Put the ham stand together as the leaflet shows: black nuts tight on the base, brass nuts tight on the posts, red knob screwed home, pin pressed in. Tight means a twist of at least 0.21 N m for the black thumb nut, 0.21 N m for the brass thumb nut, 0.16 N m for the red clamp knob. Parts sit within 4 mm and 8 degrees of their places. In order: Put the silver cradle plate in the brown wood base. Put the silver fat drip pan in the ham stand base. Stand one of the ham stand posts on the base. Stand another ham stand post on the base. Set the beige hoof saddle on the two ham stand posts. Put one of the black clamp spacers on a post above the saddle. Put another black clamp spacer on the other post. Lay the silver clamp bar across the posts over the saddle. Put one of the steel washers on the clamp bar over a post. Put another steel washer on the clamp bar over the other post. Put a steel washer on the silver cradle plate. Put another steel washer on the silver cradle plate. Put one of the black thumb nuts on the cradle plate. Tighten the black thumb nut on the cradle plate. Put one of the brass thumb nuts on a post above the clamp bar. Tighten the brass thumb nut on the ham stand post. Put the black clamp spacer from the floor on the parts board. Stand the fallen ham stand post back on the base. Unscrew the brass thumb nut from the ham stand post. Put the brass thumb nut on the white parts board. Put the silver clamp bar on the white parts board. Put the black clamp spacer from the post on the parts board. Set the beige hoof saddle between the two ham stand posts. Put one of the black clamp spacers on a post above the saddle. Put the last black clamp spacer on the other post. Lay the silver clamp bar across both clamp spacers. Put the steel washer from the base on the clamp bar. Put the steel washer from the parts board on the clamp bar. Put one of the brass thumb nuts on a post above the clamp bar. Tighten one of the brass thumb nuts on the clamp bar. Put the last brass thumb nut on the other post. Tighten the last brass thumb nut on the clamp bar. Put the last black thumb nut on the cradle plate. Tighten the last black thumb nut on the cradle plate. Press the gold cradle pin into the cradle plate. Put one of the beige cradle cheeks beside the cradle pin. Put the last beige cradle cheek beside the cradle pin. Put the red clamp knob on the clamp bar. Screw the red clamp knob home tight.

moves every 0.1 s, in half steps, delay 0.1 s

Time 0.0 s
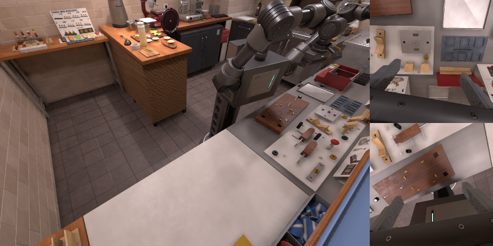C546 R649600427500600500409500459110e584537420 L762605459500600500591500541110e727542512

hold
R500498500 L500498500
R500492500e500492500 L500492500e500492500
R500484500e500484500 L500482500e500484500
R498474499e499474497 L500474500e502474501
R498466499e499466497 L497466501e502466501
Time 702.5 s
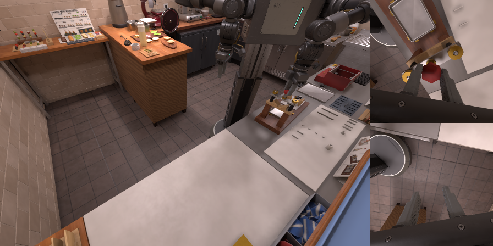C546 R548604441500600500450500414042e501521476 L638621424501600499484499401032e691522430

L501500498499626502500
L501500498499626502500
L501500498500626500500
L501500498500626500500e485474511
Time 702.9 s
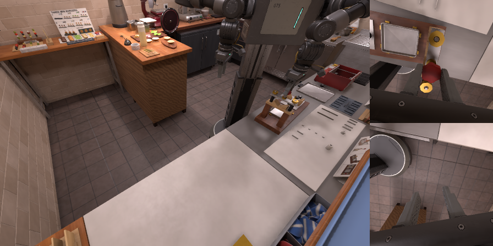C546 R548604441500600500450500414042e501521476 L637621424499600499415499447032e689516432

L501500498499626502500
L501500498499626502500e493486506
L500500500499626502500e497496503
L500500500499626502500e503504499
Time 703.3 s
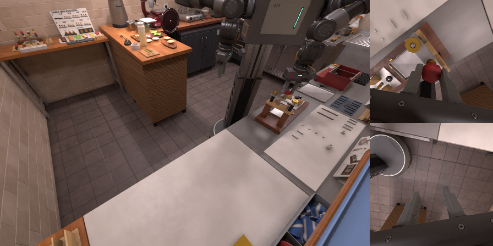C546 R548604441500600500450500414042e501521476 L637621424499600500404499528032e686512434

L500500500499626502500
L500500500500624500500e501504498
L500500500500626500500
L500500500500626500500e501504498
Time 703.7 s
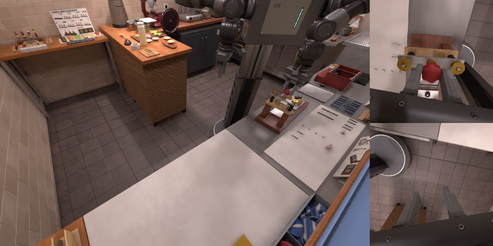C546 R548604441500600500450500414042e501521476 L637621424499600500457500590032e686512434

L499500502500626500500e501504498
L499500502500626500500e501506498
L499500502500626500500e497500501
L499500502500620500500e496502500
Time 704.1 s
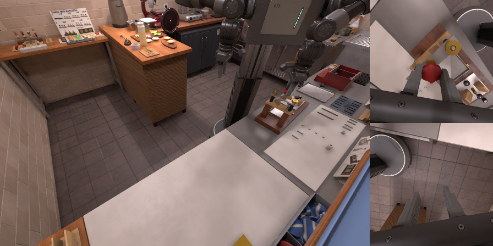C546 R549604441500600500450500414042e501521476 L637621424500600500539500592032e686512434

L499500502500594500500
L499500502500566500500
L499500502500548500500e501504498
L501500503500542500500
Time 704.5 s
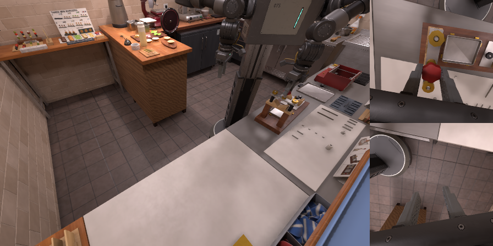C546 R549604441500600500450500414042e501521476 L637621424500600500584500555032e685512434

L501500503500540500500
L501500503500538500500
L499500502500526500500
hold
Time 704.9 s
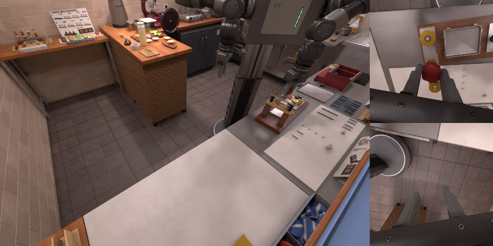C546 R549604441500600500450500414042e501521476 L637621424500600500595500531032e685512434

hold
hold
L499502502503500499514
L499502502501500498511
L502500501500500500500
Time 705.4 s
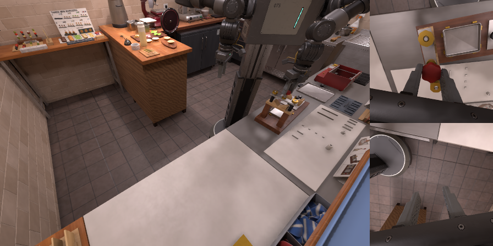C546 R549604441500600500450500414042e501521476 L637621424500600501596500528034e685511434

hold
L501498498500474500500
L500500500500426500500
L500500500500388500500
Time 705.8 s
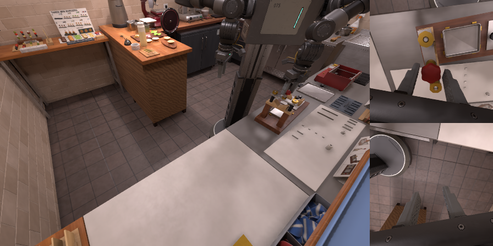C546 R548604441500600500450500414042e501521476 L637621424501600501595499533043e685512434

L500500500500370500500
L501500498500368500500
L501500498500368500500
L500500500500368500500
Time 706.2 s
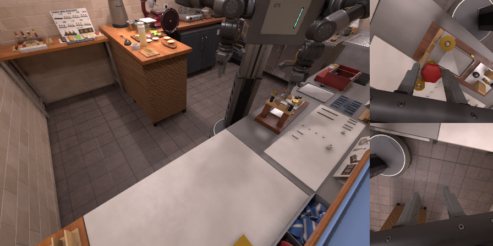C546 R548604441500600500450500414042e501521476 L637621424500600501542499591043e689518431

L500500500500368500500
L500500500500368500500
L500500500498370499500
L502500501501370498500e509522495
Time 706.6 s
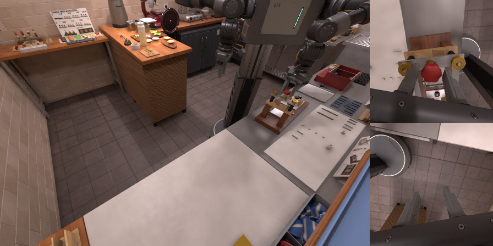C546 R548604441500600500450500414042e501521476 L637621424499600501456499590043e693524429

L502500501501368498500
L502500501501368498500e498508499
L499500502500370500500e496504500
L500500500500370500500e495492502
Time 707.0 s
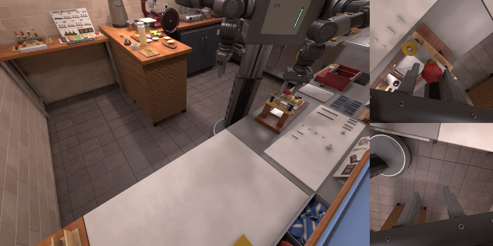C546 R548604441500600500450500414042e501521476 L638621424499600500403499523043e694528428

L501500503500370500500e500500500
L502500501500368500500e497498501
L500500500500368500500e500500500
L501500498501368498500e497494501
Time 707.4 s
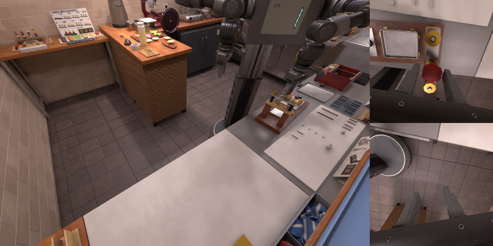C546 R548604441500600500450500414042e501521476 L637621424499600500420499440043e694528429

L500498500501368498500e496500500
L499500502500368500500e498506499
L499500502500368500500e500500500
L500500500500368500500
